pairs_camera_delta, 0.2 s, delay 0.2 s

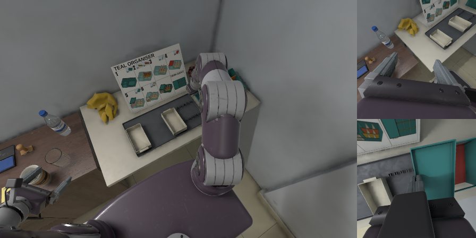R 91 -153 1011, -2 19 98, 88 -46 10, 2. L -433 198 595, 4 -35 94, 93 37 10, 94. Base. Head -30 59. Camera 917, 0 -51 -86

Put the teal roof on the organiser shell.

R: position x=+83 y=-42 z=+21 rotation rx=-6.5 ry=-3.0 rz=-0.6 grip=-2 | L: position x=+0 y=+0 z=+1 rotation rx=+0.0 ry=+0.1 rz=+0.0 | base forward=+0 left=+0 turn_left=+0.0
